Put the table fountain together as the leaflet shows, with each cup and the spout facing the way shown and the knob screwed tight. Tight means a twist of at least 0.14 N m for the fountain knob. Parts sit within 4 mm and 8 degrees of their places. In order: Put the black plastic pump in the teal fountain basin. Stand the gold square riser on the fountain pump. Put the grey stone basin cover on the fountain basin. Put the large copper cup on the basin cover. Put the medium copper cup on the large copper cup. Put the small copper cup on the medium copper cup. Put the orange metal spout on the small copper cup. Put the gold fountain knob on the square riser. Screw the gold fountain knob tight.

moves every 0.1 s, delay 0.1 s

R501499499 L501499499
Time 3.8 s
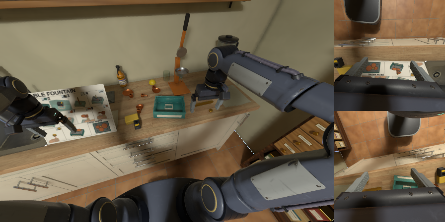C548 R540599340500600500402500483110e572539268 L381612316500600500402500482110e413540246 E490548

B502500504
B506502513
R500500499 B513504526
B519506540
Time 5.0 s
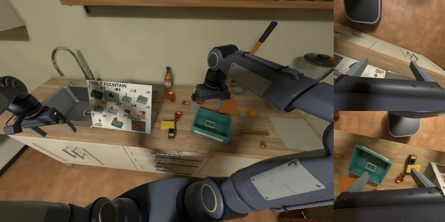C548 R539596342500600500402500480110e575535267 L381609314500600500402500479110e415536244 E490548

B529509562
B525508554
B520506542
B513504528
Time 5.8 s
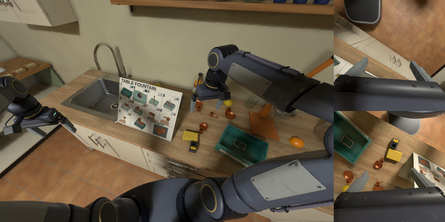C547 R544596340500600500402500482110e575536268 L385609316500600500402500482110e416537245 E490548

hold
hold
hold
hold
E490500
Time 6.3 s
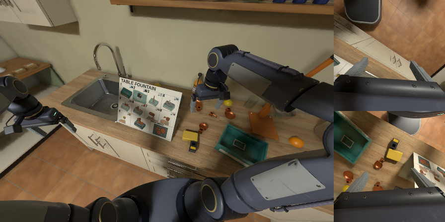C547 R543596340500600500402500482110e575536269 L384609317500600500402500482110e416537246 E490548

E466500
E432500
E399501
E379501
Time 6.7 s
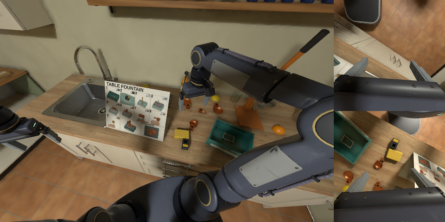C548 R530598344500600500404500472110e569537276 L374611303500600500404500471110e413538236 E480548

E376501
E392500
E422500
hold
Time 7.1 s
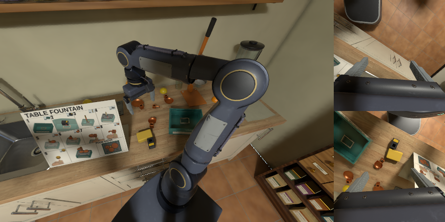C548 R472598344500600500430500429110e539538303 L356611233500600500430500429110e422539193 E452548

hold
hold
hold
hold
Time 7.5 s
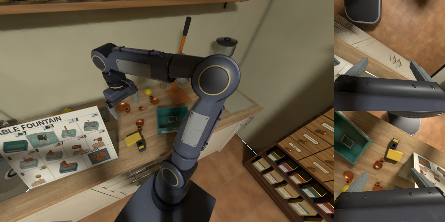C548 R455595340500600500441500420110e527535310 L355608214500600500441500419110e427536184 E446548

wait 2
R502503498500501500460
R503507496500503500460
R505513493500506500460
R506518490500508500500
R508526486500511500500
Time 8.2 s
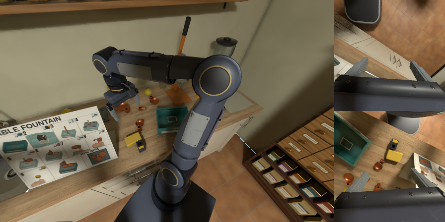C548 R455598339500600500437500422110e528535309 L356608213500600500441500419110e427536184 E446548

R510533483500513500460
R510537482500514501471
R509538482500515501500
R509537482500515500500
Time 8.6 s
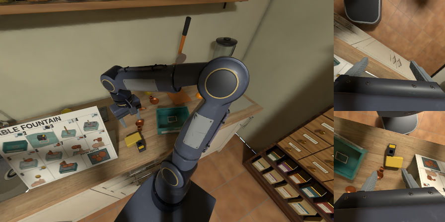C548 R458612332500600500424500435056e530535307 L355608213500600500441500419110e427536184 E446548

R509535483500513500500
R508535485500510500500
R507534489500508500500
R505532493500505501500
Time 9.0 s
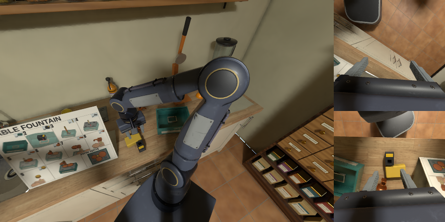C548 R461627325501600500413501450056e530535307 L355608213500600500441500419110e427536184 E446548

R502529496500503501500
R501524498
R501520500
R501513500
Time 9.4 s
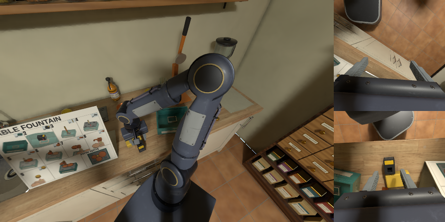C548 R462640323500600500411500455056e524535312 L355608213500600500441500419110e427536184 E446548

R501507500
R501503500
hold
hold
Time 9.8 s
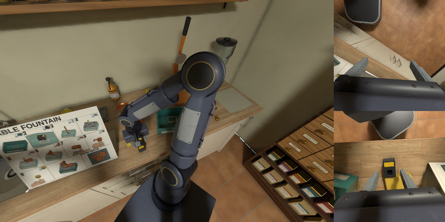C548 R462644324500600500411500455056e522535314 L355608213500600500441500419110e427536184 E446548

hold
hold
hold
R502499499
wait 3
R501502500
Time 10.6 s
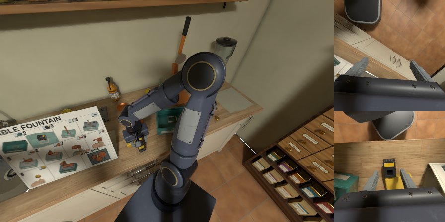C548 R463644323500600500411500455056e522535314 L355608213500600500441500419110e427536184 E446548

R500504500
R500509500
R501513500
R502516500
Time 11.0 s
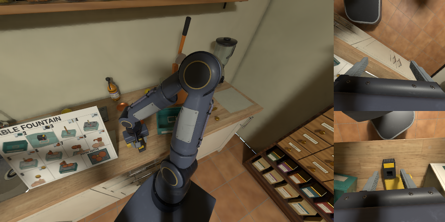C548 R462647324500600500411500455056e521536315 L355608213500600500441500419110e427536184 E446548

R501516500
R500512500500500500500
R501508499
hold
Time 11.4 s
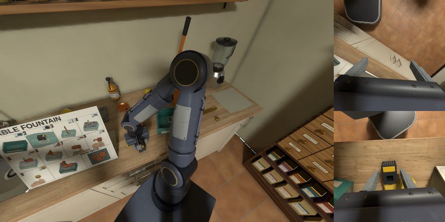C548 R462653324500600500411500455056e516537319 L355608213500600500441500419110e427536184 E446548

R501500499
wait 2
R501500500500500500460
R501500500500500500460
R501499500500500500460
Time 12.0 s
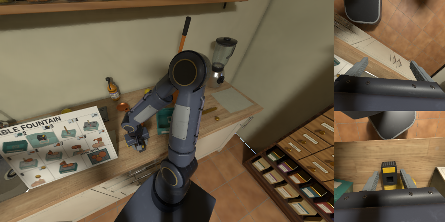C548 R462653324500600500411500455056e515537320 L355608213500600500441500419110e427536184 E446548

hold
R501499499500500500460
R501500499500500500461
hold
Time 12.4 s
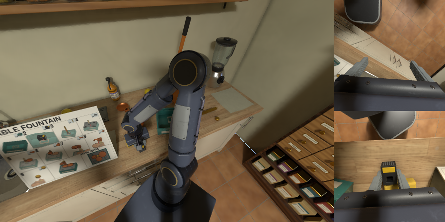C548 R462653324500600500411500455035e515537320 L356608213500600500441500419110e427536184 E446548

hold
R501500500
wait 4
R501498500
R501494499
R502488499
R503483500500499500500
R505477502500496500500
